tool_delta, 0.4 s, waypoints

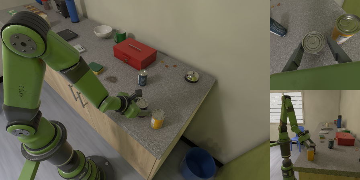R 49 545 387, 62 67 41, 55 0 -83, 72. Camera 603, 2 74 67, 100 -2 0

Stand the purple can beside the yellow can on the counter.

R519499421500500500500
